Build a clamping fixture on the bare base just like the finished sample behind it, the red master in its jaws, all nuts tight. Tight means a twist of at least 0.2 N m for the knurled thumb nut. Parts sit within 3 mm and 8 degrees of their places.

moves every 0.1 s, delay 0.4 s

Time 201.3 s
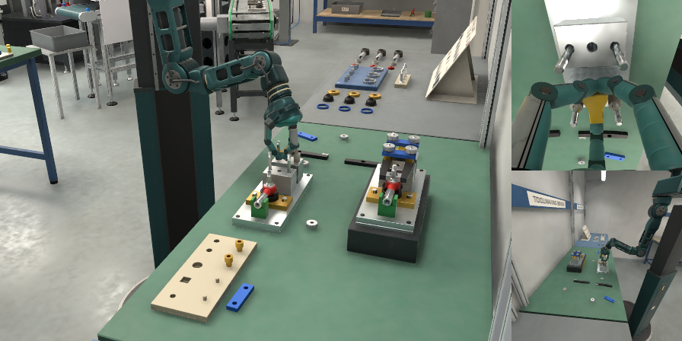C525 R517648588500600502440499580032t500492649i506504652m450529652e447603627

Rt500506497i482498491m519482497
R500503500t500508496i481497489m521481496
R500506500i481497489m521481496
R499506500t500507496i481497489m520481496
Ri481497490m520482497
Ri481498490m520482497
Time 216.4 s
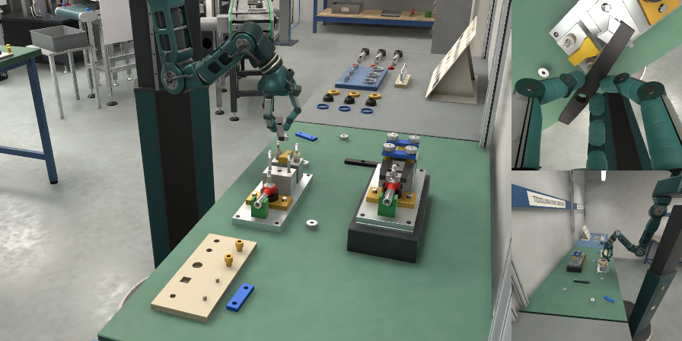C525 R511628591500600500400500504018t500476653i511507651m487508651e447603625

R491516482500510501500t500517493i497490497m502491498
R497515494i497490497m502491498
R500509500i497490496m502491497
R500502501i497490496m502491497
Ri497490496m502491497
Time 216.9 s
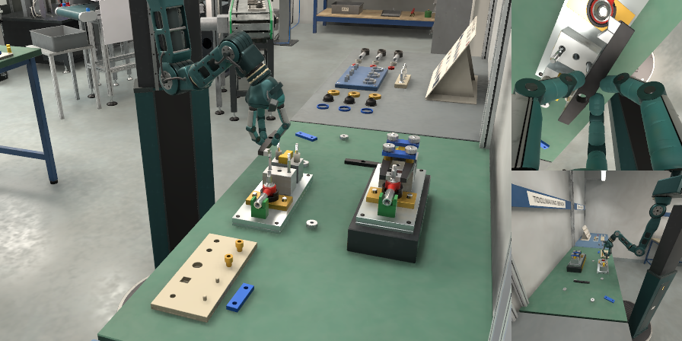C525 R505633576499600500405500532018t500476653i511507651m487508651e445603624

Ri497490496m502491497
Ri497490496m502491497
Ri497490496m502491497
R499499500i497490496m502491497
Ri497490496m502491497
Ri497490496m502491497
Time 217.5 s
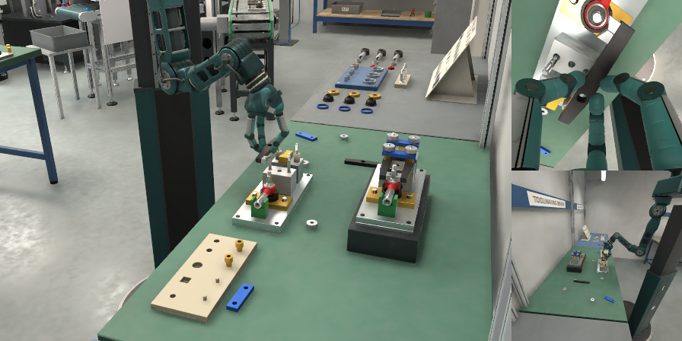C525 R504636576499600500405499532018t500476653i511507651m487508651e445603625

Ri497490496m502491497
Ri497490497m502491498
Ri497490497m502491498
R499500500499499498500i497490496m502491497
R499502501499498494500i497490497m502491497
R499503501499499494500i497490497m502491497
R499505500499500497500i497490496m502491497
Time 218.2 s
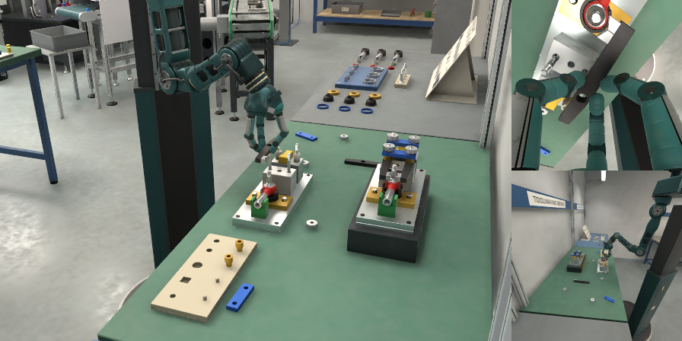C525 R504636576499600500405499532018t500476653i511507651m487508651e445603625

R499505500i497490496m502491497
Ri497490496m502491497
Ri497490496m502491497
Ri497490496m502491497
R500499500i497490496m502491497
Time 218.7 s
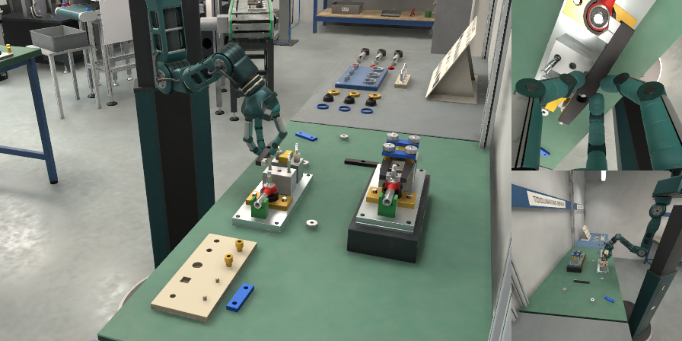C525 R504638576506600498405506531018t500476653i511507651m487508651e441603628

R500503500i497490496m502491497
R500510500500499500500i497490496m502491497
R499516500i497490497m502491498
R499518500i497490497m502491498
R500517500i497490497m502491498
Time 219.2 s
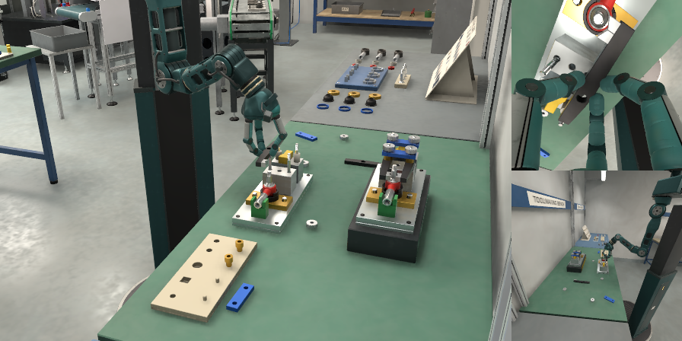C525 R504639576506600498405506531018t500476653i511507650m487508651e441603628

R500515500i497490496m502491497
R500510500i497490497m502491497
R501505500i497490497m502491497
Ri497490496m502491497
R501500500i497490496m502491497
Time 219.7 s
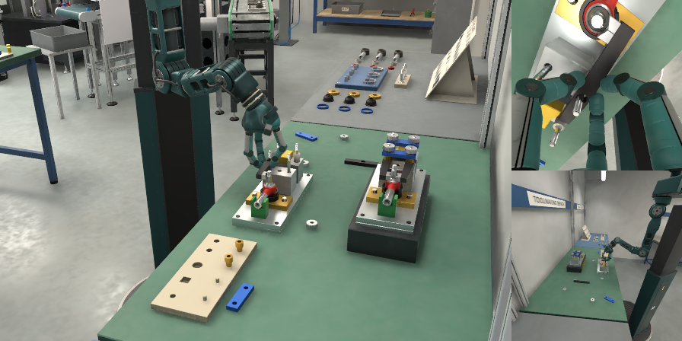C525 R504648576505600498405505530018t500476653i511507651m487508651e440603630

Ri497490496m502491497
Ri497490496m502491497
Ri497490496m502491497
Ri497490496m502491497
Ri497490496m502491497
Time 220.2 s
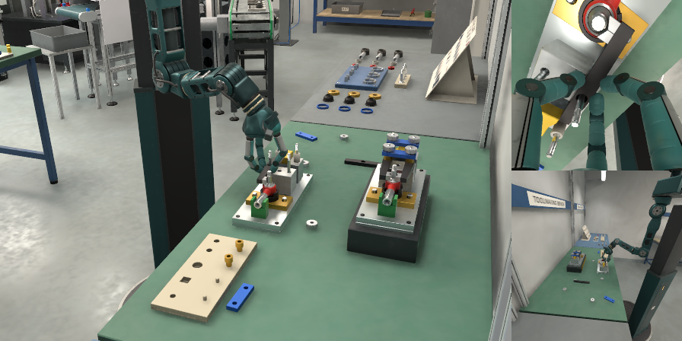C525 R504650576505600498405506530018t500476653i511507651m487508651e440603630

R500500500t500508497i498495499m501496499
Rt500499500i500500501m500500501
Ri501500500m499501500
Rt500499500i502501500m498501500
Rt500499499i502501499
Rt500498500i503502500m497502500
Rt500496499i509505500m493504500
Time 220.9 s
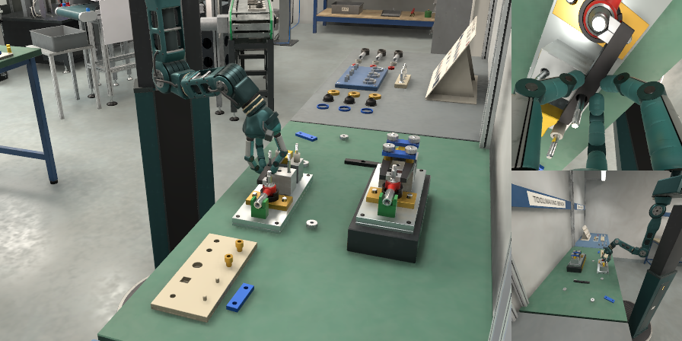C525 R504650576505600498405506530020t500474653i512507651m486508651e440603630

Rt500498500i510506501m493504501
Rt500501499i507504501
Rm497502501
R500496500t500502500i501501501
R500488500
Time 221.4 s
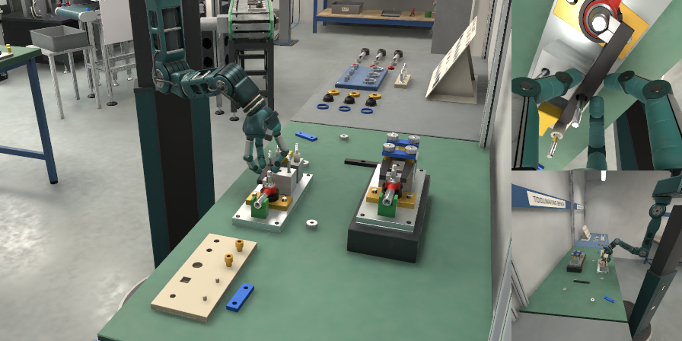C525 R504650576506600498405506530034t500470653i520511651m480512651e440603630

R500487500
R499493500500501500500
hold
hold
hold
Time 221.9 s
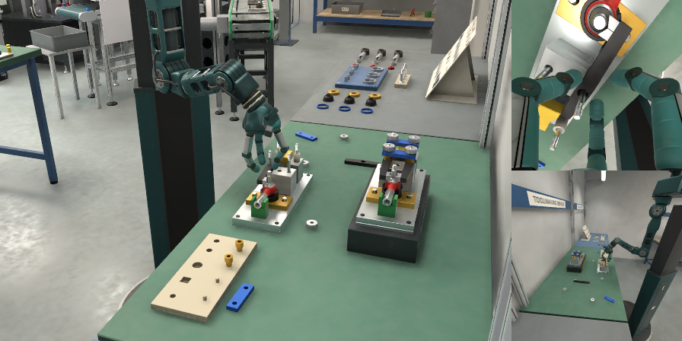C525 R504646576506600498405506530037t500473653i523514652m477513652e440603629

R500489500t500497500i503502500m497502500
R501475500
R501462499501500501500i502501500
R500455500502500503500
R501452499502500504500
R501457499502500504500
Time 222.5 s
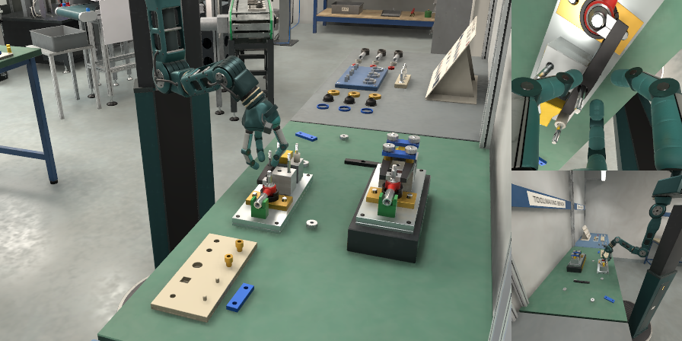C525 R504642576506600498405506531040t500471653i525514652m476514652e441603628

R500484500501500503500
R500510501
R499515501
hold
hold
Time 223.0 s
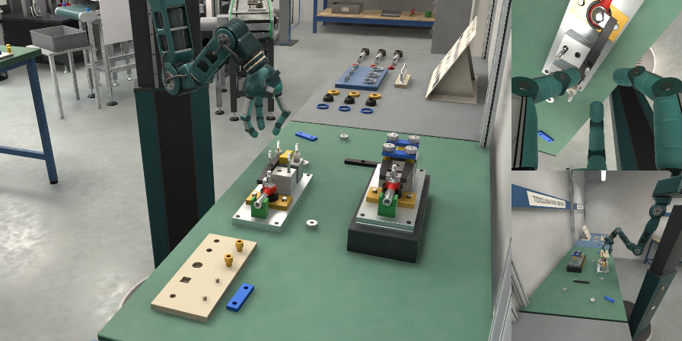C525 R505620576501600500405501531043t500470653i526515652m474515652e450602619

hold
hold
hold
B501500502
B504500508
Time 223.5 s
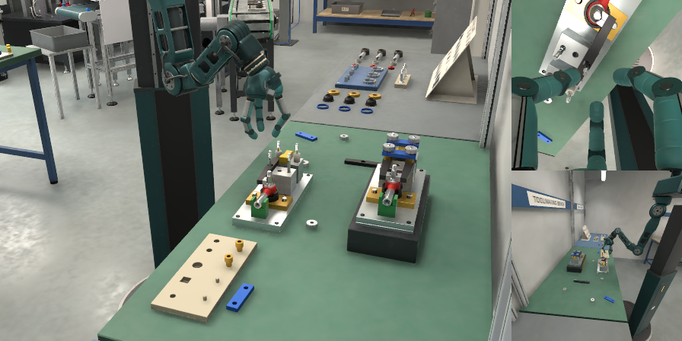C525 R504625576500600500405500531043t500470653i526515652m474515652e448602621

B509500518
B514500528
R502501498 B519501537
B524501545
B528501552
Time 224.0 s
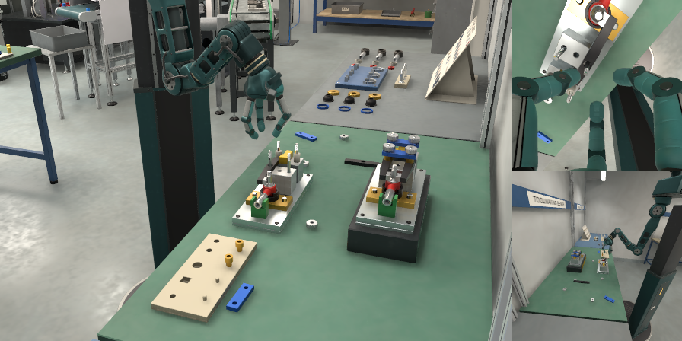C525 R505624576500600500404500529043t500470653i526515652m474515652e449602620

B531502559
R500500500 B534502567
R501500501 B536502570
B538503574
R501500500500499500500 B540503579
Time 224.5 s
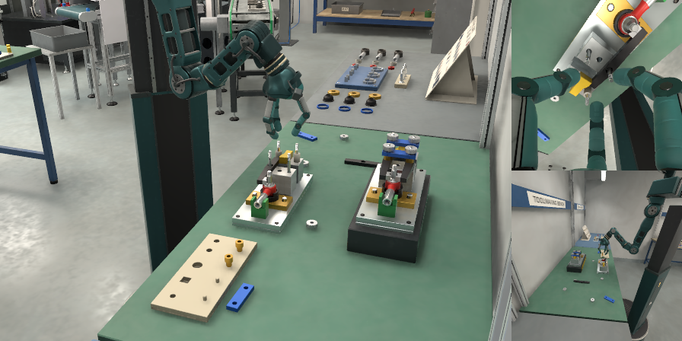C525 R520625577500600500401500513043t500470653i526515652m474515652e458602610

B542503580
B542503580
B541503580
B540503578
B539503576
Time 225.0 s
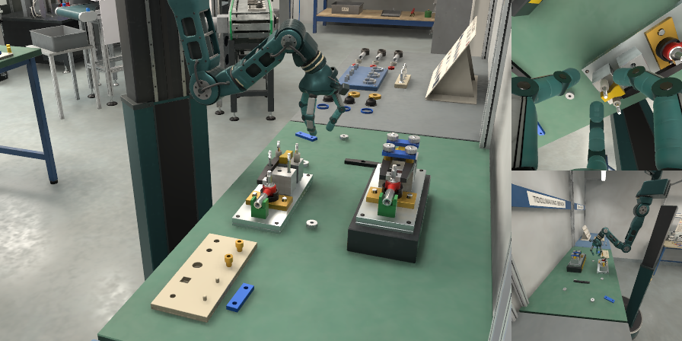C525 R544624584500600500401500484043t500470653i526515652m474515652e476602598

B537503572
B534503566
B531502559
B528502552
R499500500 B524502546
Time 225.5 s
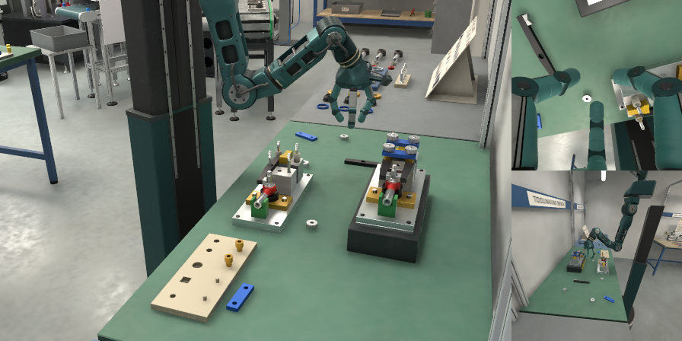C525 R566625598500600500410500455043t500470653i526515652m474515652e496602591

B520501538
B515501528
B510501520
R498499500500501500500 B505501512
R498499499
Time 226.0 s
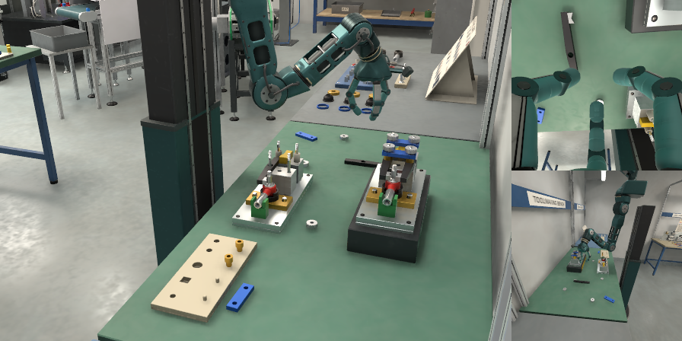C525 R578625612500600500422500438043t500470653i526515652m474515652e510602590

hold
hold
hold
hold
R502509504500494500500 B500500500
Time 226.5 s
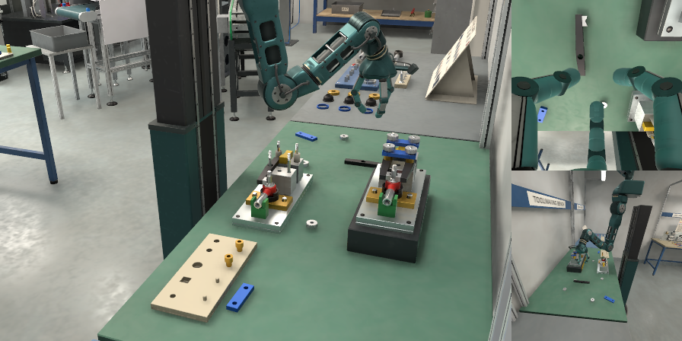C525 R581625615500600500424500435043t500470653i526515652m474515652e513602590

R502517507500486500500
R502524509500476500500
R502528510500469500500
R503528510501465500500
R503527509501464500500
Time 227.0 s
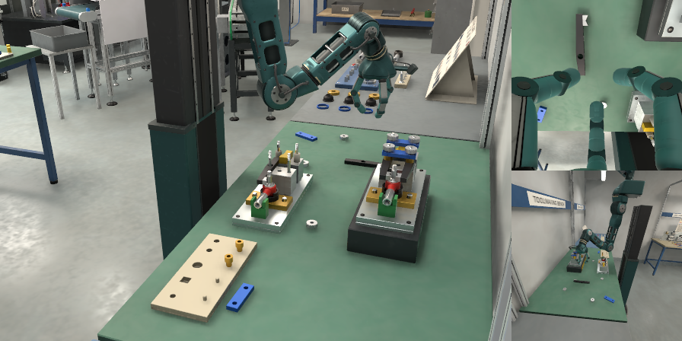C525 R581627616500600500429500430043t500470653i526515652m474515652e513602590

R503526508501464500500
R502525507500464500500
R503525507500464499500
R503526508501464499500
R502528509501465500500
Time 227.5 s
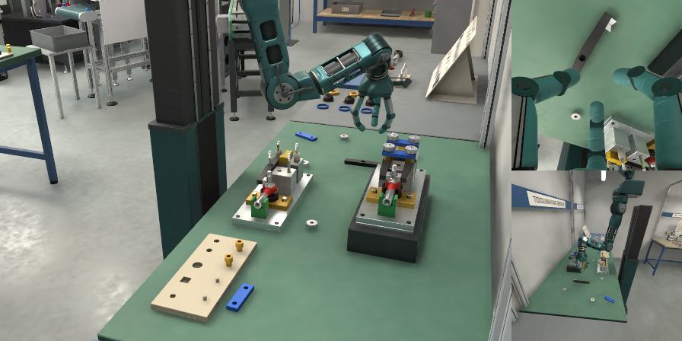C525 R582642621499600500481500402043t500470653i526515652m474515652e517601591

R502529509500466500500
R502524506500474500500
R501518503500483500500
R500510501500492500500
hold
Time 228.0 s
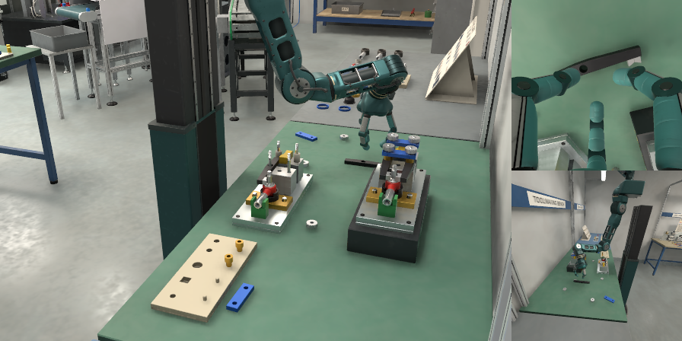C525 R583657625500600500547500412043t500470653i526515652m474515652e528598595

hold
R500499499500500500500
hold
R501504499
R501510499
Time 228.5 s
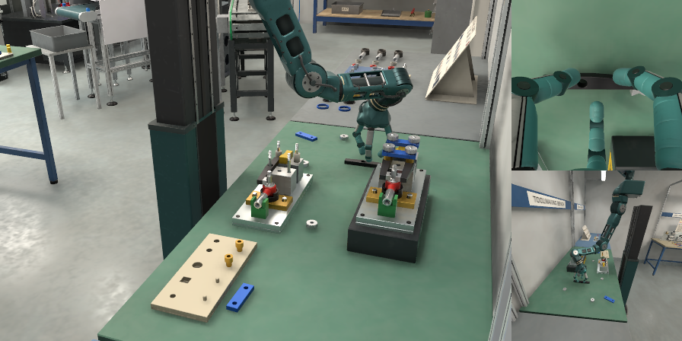C525 R583663627500600500565500424043t500470653i526515652m474515652e532597596

R500513499
R500513499500500499500
R500509499
hold
R500501500
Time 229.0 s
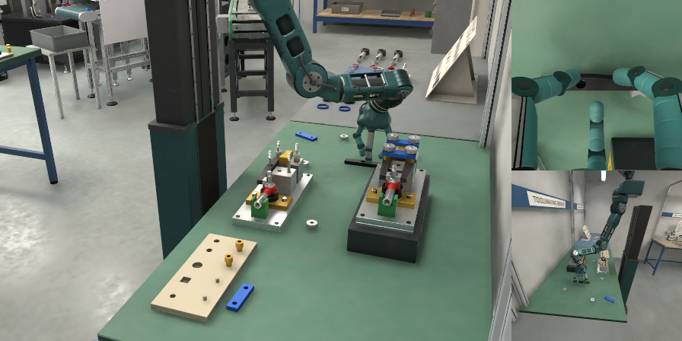C525 R584666626500600500565500424043t500470653i526515652m474515652e533596596

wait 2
Rt500505500i496497500m504498500
hold
Rt500505500i496497500
Rt500505500i496497500m504498500
Rt500501500i496497500m504498500
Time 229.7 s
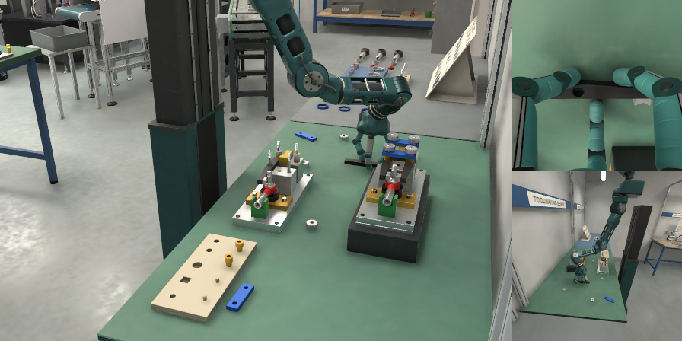C525 R584669626500600500565500424043t500470653i526515652m474515652e533596596

Ri496497500
Ri495497500m504498500
Ri495497500m499500500
Rt500505498i495497498m505497498
Rt500510496i490494494m510494495
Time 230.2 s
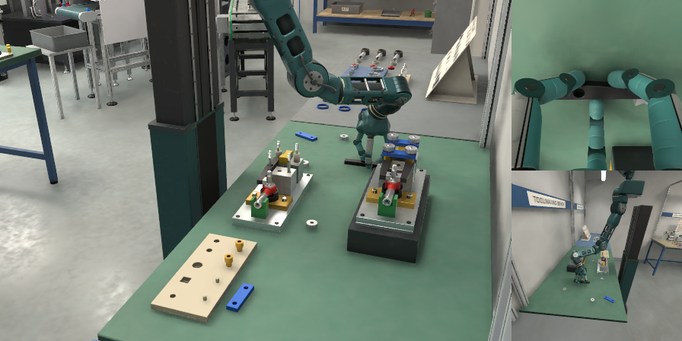C525 R584669626500600500565500424030t500475653i519511653m480512652e533596596

Rt500513495i486492491m515491492
Rt500510496m515491492
Rt500507497i489494494
Rt500503499i493496497m513493494
Rt500501500i495498498m511494495
Ri495499498
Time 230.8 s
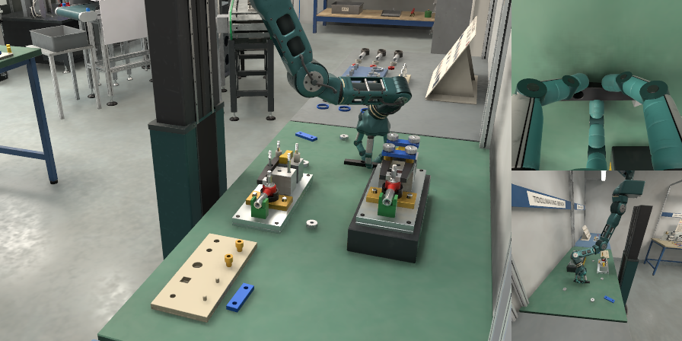C525 R584669626500600500565500424021t500482650i513507650m480511652e533596596

Rt500502499i494499497m513493494
R500494500501500499500i494499498m514493494
R501485501501500497500i494499498m514493494
R503473502503500494500i494500498m514493494
R505462502505500490500i494500497m514493493
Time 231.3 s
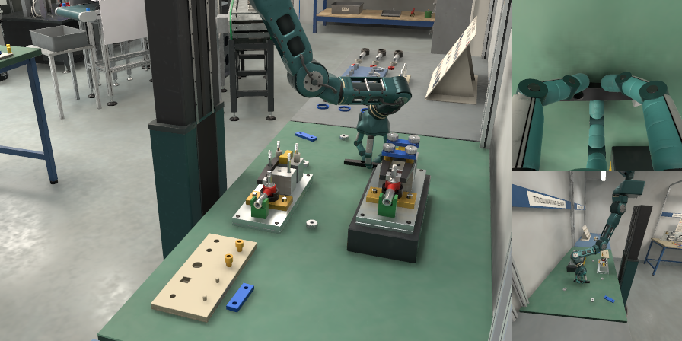C525 R584669626500600500565500424021t500481651i513508651m480511652e533596596

R506458502505500488500t500503498i492499496m516492492
R506458503506500487500t500505498i491499496m517491491
R506459503506500486500t500506498i490499496m519491490
R507458503506500486500i490499496m518491491
R507462503505500489500i490499496m517492491
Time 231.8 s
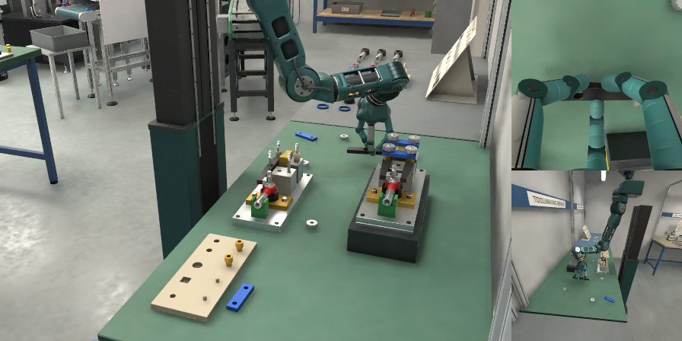C525 R586652627516598508564495424021t500481650i513507650m480511652e525599594

R505471502503500494500i490500496m517492491
R504481501501500497500i490500496m518492491
Rt499504498i490500496m518492491
R500498501i490501496m518492491
Ri490501496m518492491
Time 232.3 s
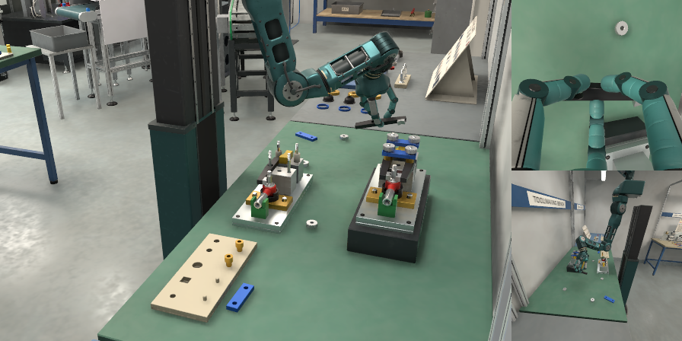C525 R590634629534593516563490423020t500482650i513507650m480512652e520601592

R500499500t499504498i490501496m518492490
Rt499504498i490501496m518492490 B496500502
Ri490502497m518492491 B484500508
R498499500500500499500i490502497m518492491 B472500515
Rt499503499i490502497m519492491 B469499518
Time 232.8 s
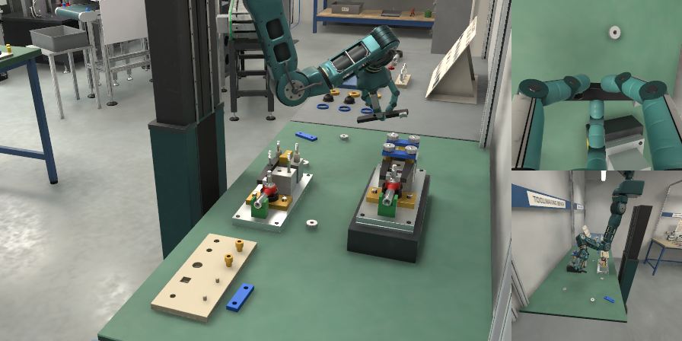C525 R590632629535592516563490423020t500482650i513507650m480511652e521600592

Rt499503499i490501497m519492491 B477500515
Ri490501496m519492490 B488500504
Rt499503498i490501496m519492490 B491500489
R509502496t499503498i490501496m519492490 B484500473
Rt499503498i490502496m519492490 B473501459
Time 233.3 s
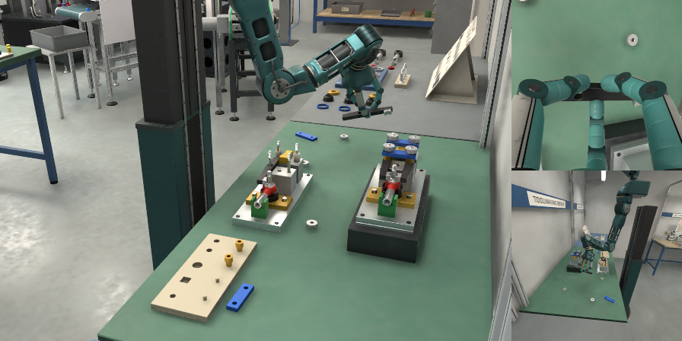C525 R576631639535592518566489426020t500482651i513507651m480511652e510601598

R494497500t499503499i490502497m519492491 B463502447
Rt499503499i490502496m519492490 B455502438
Rt499503499i490501496m519492490 B450503433
R500499501t499503499i490501496m519492490 B448503428
Rt499503499i491501497m519492490 B450503429
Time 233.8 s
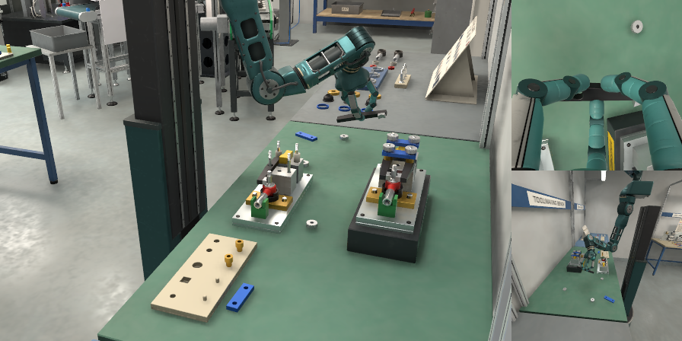C525 R573633629536592514557490419020t500482650i513507650m480511652e499601598

Rt499503499i491501497m519492490 B452503433
Rt499503499i491501497m519492490 B456503438
Rt499503499i491501497m519492491 B463502448
Rt499503499i491501497m519492491 B472501462
R501500500t499503498i491501496m519492490 B481501475
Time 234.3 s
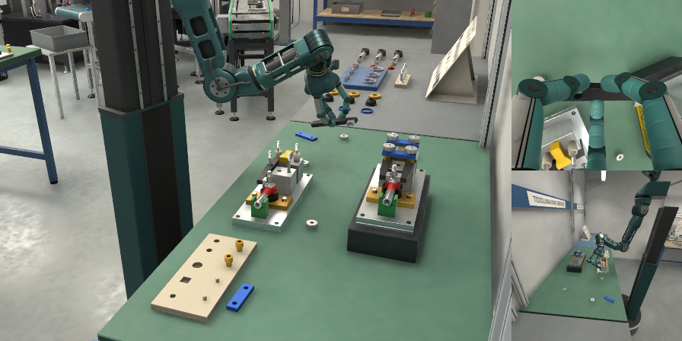C525 R551632614539592504534489407020t500482650i513507650m480511652e473601602

Rt499503498i490501496m519492490 B492500488
R504501499t499503499i490501497m519492491
Rt499503499i491501497m519492490
Rt499503499i491501497m519492490
Rt499503499i490501496m519492490
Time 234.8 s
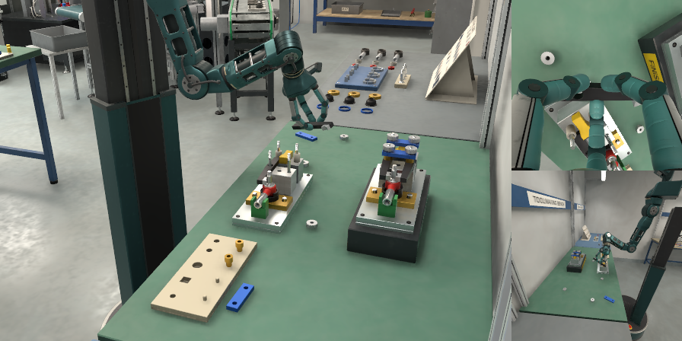C525 R539631609540592498522489403020t500482650i513507650m480511652e461601607

Rt499503499i490501496m519492490
Rt499503499i490501496m519492490
Rt499503499i491501497m519492491
Rt499503499i491501497m519492491
Rt499503498i491501496m519492490
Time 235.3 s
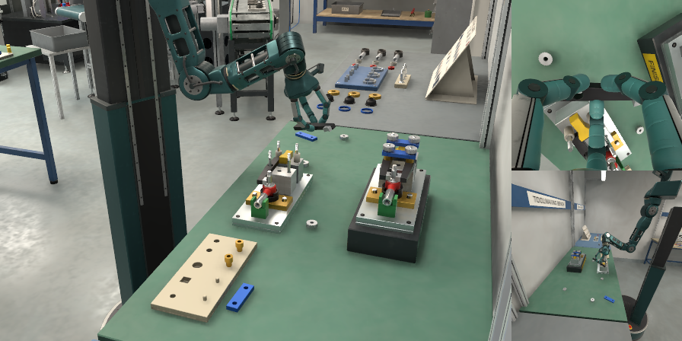C525 R540632609539592498522489403020t500482651i513507651m480511652e461601607

R499498499t499503498i490501496m519492490
R495491495501503498500t499503498i490501496m519492490
R492484488503507496500t499503499i491501497m519492490
R488486478506513499500t499503499i491501496m519492490
R486491471508520504500t499503499i491501496m519492490
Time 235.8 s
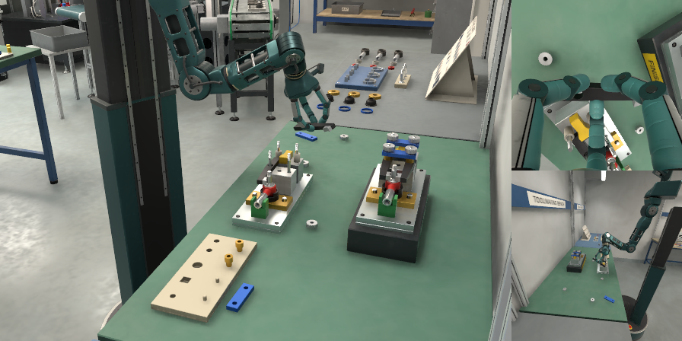C525 R540632609539592499522489403020t500482650i513507650m480511652e461601607

R486495470509523507500t499503499i491501496m519492490
R487498472509523509500t499503499i491501497m519492490
R488499475508523511500t499503499i491501497m519492490
R489500476507523512500t499503499i491501497m519492490
R489500476507523512500t499503499i490501497m519492491
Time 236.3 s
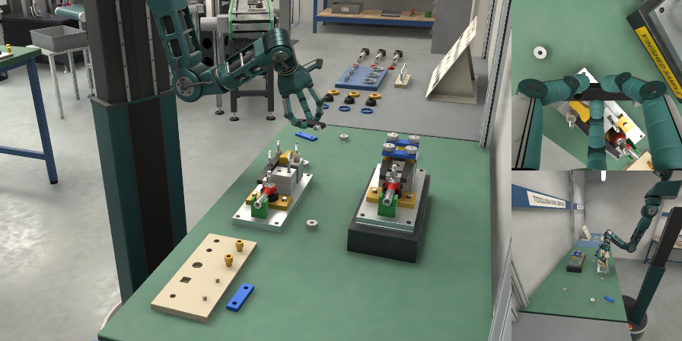C525 R534626597536593498494501400020t500482650i513507650m480511652e458601604

R488501476506523513500t499503499i490501497m519492491
R488502475504524513500t499503499i490501497m519492491
R488503474503524512500t499503498i490501496m519492490
R487509473503522510500t499503498i490501496m519492490
R487514473502519508500t499503498i490501496m519492490
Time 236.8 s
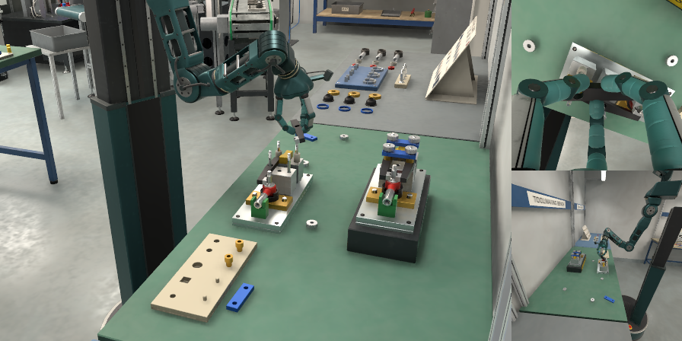C525 R527627583514599501451508413020t500482651i513507651m480511652e460600599

R491517482500511504500t499503499i491501496m519492490
R496515493499504501500t499503499i490501496m519492490
R499509499t499503499i490501496m519492490
R500502501t499503499i490501497m519492490
Rt499503499i490501497m519492490
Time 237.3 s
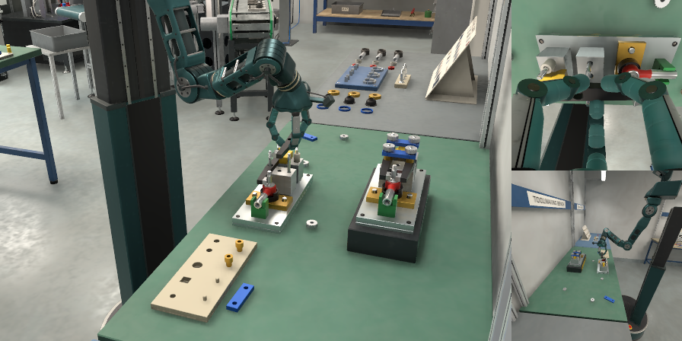C525 R520634570498600504422501437020t500482650i513507650m480511652e460599595

Rt499503499i490501497m519492491
R500500500t499503499i490501496m519492490
R501504500t499503499i490501496m519493490
R501508500t499503499i490501496m519493490
R501506500t499503498i490501496m519493490
